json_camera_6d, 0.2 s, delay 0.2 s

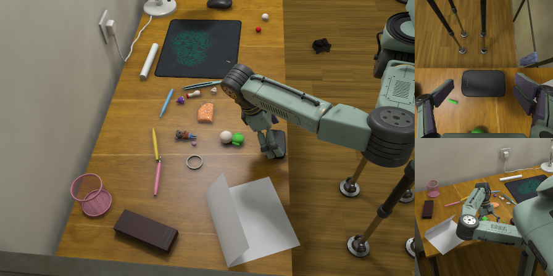R 200 0 1047, 50 56 66, -11 79 -60, 112. Camera 888, -7 -60 -79
{"arm": {"position": [0.200, 0.000, 1.047], "rotation": [0.857, -0.226, -0.463, -0.113, 0.795, -0.596], "gripper": 0.112}}

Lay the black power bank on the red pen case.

{"arm": {"position": [0.201, 0.014, 1.065], "rotation": [0.862, -0.221, -0.457, -0.113, 0.794, -0.597], "gripper": 0.112}}
